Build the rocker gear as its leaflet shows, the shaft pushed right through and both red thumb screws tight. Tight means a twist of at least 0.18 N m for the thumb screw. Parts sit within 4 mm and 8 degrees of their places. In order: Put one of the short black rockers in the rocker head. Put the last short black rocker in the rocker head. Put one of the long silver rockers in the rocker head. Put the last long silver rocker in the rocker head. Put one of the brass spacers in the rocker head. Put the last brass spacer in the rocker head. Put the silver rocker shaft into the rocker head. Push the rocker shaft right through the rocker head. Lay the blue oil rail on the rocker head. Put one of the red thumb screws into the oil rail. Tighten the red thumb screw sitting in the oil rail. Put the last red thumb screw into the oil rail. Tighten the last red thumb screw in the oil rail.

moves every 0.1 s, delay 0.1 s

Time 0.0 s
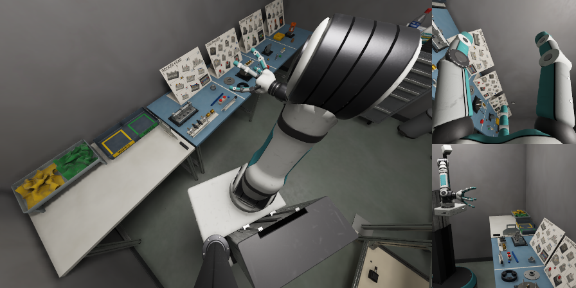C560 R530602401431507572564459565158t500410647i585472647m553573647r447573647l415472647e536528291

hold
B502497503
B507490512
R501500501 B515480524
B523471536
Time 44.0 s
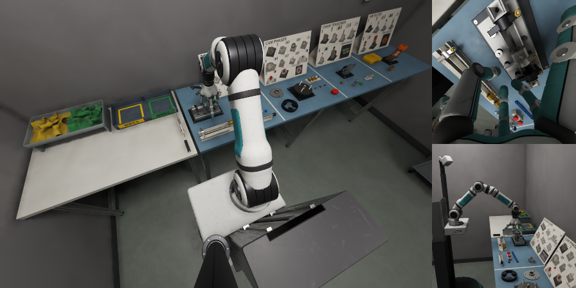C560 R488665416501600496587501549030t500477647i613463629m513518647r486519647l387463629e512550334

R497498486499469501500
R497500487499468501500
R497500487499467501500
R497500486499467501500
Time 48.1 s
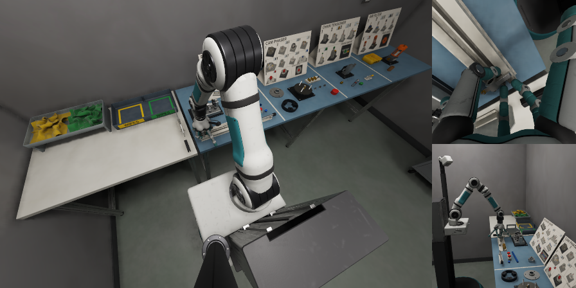C560 R478685372503600494408500461030t500477647i613463629m513518647r486519647l387463629e505542321

R501499500
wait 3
Rt500504500m498497500r503497500
Rt500506500m497496500r503496500
Rt500506500m497496500r503495500
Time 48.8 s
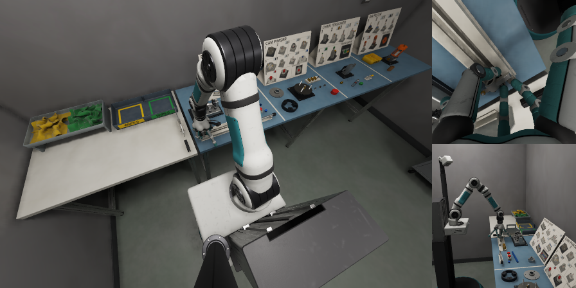C560 R478685372503600494408500461025t500480647i613463629m512517647r488517647l387463629e505542321

Rt500506500m497496500r503495500
Rt500506500m497496500r504495500
Rt500506500m497495500r504495500
Rt500506499m497495499r504495499
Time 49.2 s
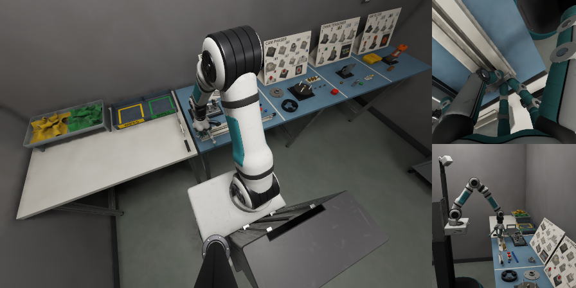C560 R478685372503600494408500461013t500486647i613463629m509513647r491512647l387463629e505542321

Rt500501499m496495499r504494499
Rt500507496i499500501m496495497r504494496l501500501
Rt500519488i495502504m491487490r510486489l503501503
Rt500530478i494502505m486481482r515479481l506502505
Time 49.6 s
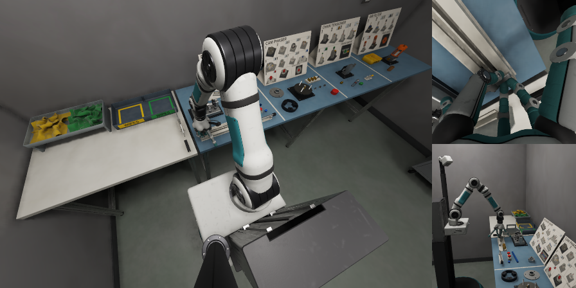C560 R478685372503600494408500461008t500488647i612463629m507510647r493509647l387463629e505542321

Rt500531475i494502505m485479481r516477479l508503507
Rt500530476i494502505
Ri494502505m486479482l506502505
Ri494502504l506502505
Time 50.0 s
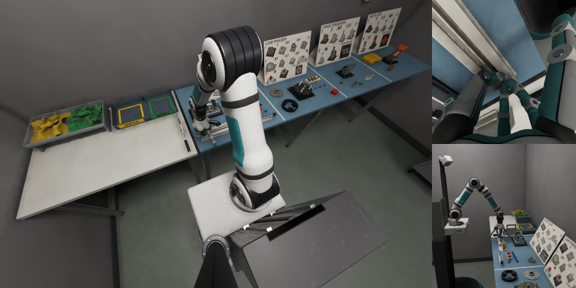C560 R478685372503600494408500461005t500490646i605466636m506509646r494509647l395466636e505542321

Ri494502504r515477480l506502504
Ri494502504l503501502
R501498499i493502504m487479482
R501496499i493502504
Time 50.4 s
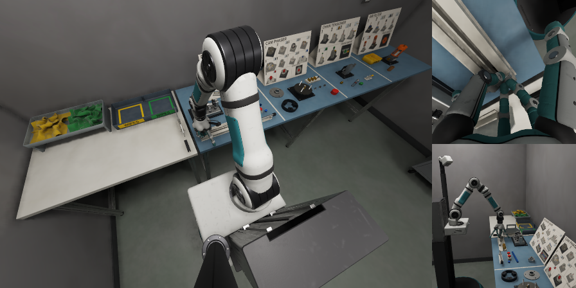C560 R478685372503600494408500461005t500490646i596468641m506509646r494509647l403469642e505542321

R501489502
R501479505i495502502
R501471514
R501466524
